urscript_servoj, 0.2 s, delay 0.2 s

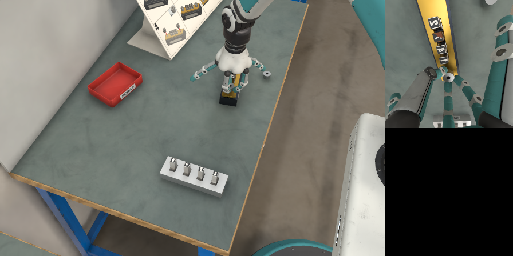R joints 41 55 92 0 32 -164, 484 -370 923, 0 0 -100, -53 85 0, 21, tips 0 -19 151, 113 -36 129, 11 14 150, -13 14 149, -113 -37 129. Torso joints 863. Base. Camera 305 443 1783, 21 -57 -80, -94 -35 0
servoj([0.7199, 0.9686, 1.6121, 0.0077, 0.5614, -2.8586])
rq_move(221)
set_thumb([0.000, -0.019, 0.151])
set_index([0.113, -0.036, 0.129])
set_middle([0.011, 0.014, 0.150])
set_ring([-0.013, 0.014, 0.149])
set_little([-0.113, -0.037, 0.129])
set_torso([0.863])
set_base([0.000, 0.000, 0.0000])

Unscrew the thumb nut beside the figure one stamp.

servoj([0.7191, 0.9585, 1.6226, 0.0087, 0.5591, -2.2103])
rq_move(217)
set_thumb([0.000, -0.020, 0.150])
set_index([0.113, -0.037, 0.128])
set_middle([0.011, 0.015, 0.150])
set_ring([-0.014, 0.016, 0.149])
set_base([0.000, 0.000, -0.0002])
